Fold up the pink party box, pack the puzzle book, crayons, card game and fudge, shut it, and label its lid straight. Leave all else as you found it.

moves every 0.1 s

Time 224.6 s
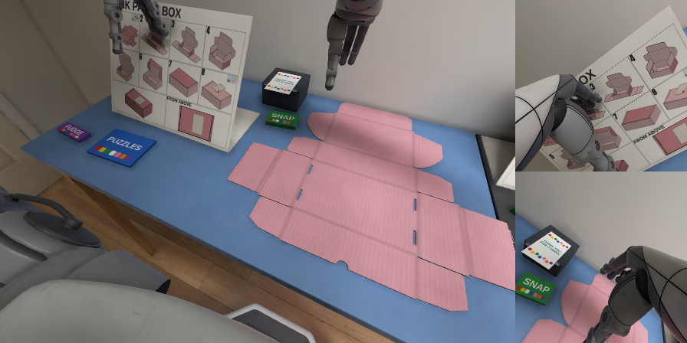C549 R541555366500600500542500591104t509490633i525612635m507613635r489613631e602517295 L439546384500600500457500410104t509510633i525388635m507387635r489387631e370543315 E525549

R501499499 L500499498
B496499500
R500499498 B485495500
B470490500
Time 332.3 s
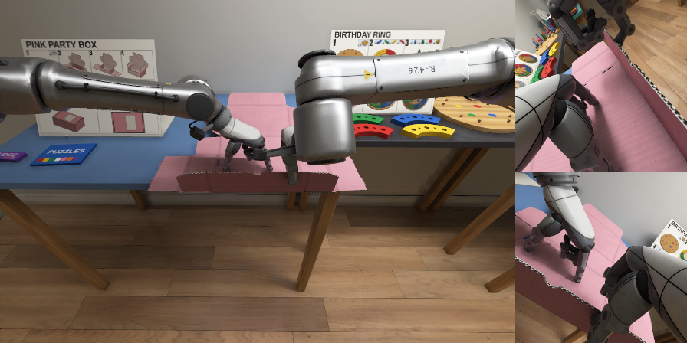C541 R519587352500598519499481598007t514518623i521536582m507547581r489543571e605525321 L496600367501600501400501491073t509511632i516390635m507453581r489457572e397528323 E500541

R500499513
R500500511
R500501509
R500501508
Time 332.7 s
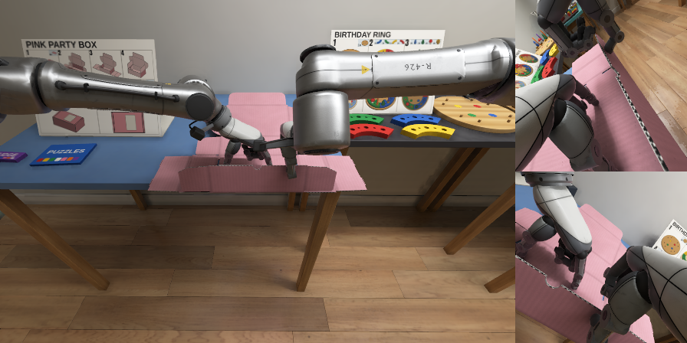C541 R519587357500598519499481598008t514518623i521536582m507547581r489543571e605526321 L496600367501600501400501491073t509511632i516390635m507453581r489457572e397528323 E500541

R500502506
R500502505
hold
hold
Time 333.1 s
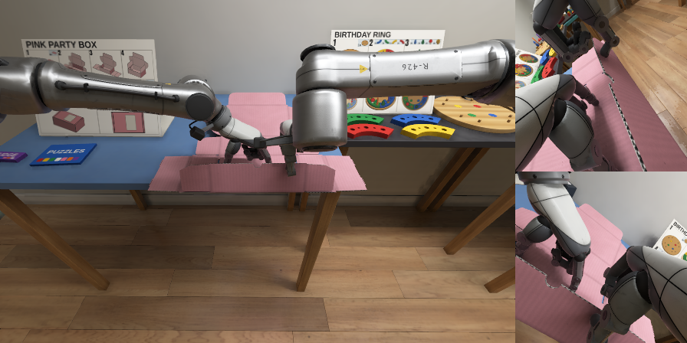C541 R519588359500598519499481598007t514518623i521536582m507547581r489543571e605527321 L496600367501600501400501491073t509511632i516390635m507453581r489457572e397528323 E500541

hold
hold
hold
hold
hold
hold
hold
hold
hold
hold
Li502512503
hold
hold
hold
hold
hold
hold
hold
hold
Li501512503
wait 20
R499501498
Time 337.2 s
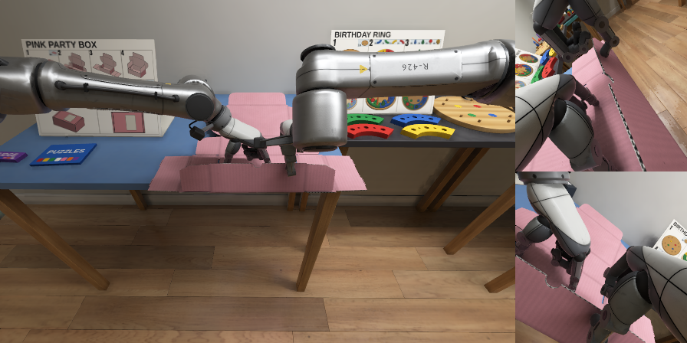C541 R519588359500598519499481598007t514518623i521536582m507547581r489543571e605527321 L496600367501600501400501491073t509510632i516391635m507453581r489457572e397528323 E500541

R499502495
R499502491
R498501488
R498501486
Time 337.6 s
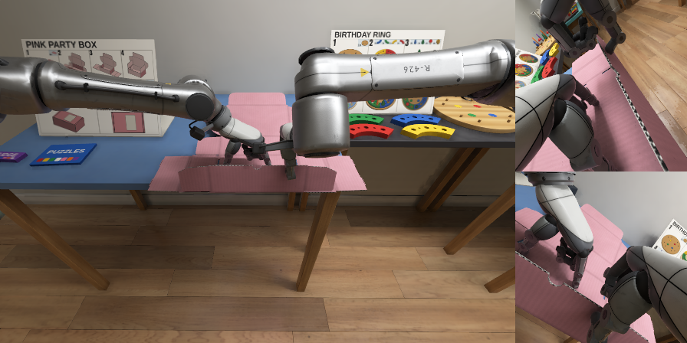C541 R519588355500598519499481598005t515520622i521536582m507547581r489543571e605526321 L496600367501600501400501491073t509510632i516391635m507453581r489457572e397528323 E500541

R499501484500501500500
R499502484 L499508498
R499504486500500500500
R500505487
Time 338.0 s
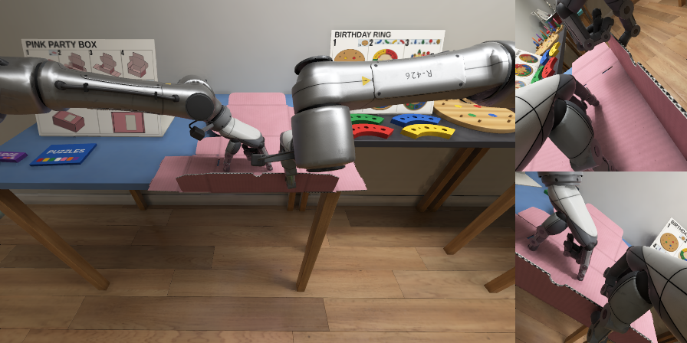C541 R519589349500598520500480598004t515521622i521536582m507547581r489543571e603526321 L496600367501600501400501491072t509510632i516391635m507453581r489457572e397528323 E500541

R501505488
R501504490
R500504492
R500502495
